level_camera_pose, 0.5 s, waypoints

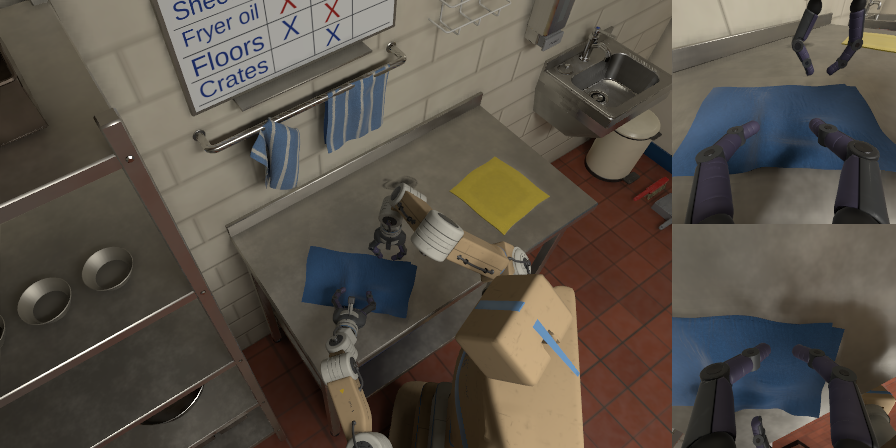R 115 1362 805, 0 100 0, 98 0 -19, 25, tips 0 -24 145, 0 17 146. L 13 1365 682, 17 42 89, 98 -1 -19, 58, tips 0 38 146, 0 -37 147. Camera 2299, -3 83 56, 100 3 0
R529840451500600500598500481025t500500500i500500500 L503841421517542589598499481058t500500500i500500500

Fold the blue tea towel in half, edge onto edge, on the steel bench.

R536841450500600500598500482025t500503501i500503501 L504841421517542589598499482058
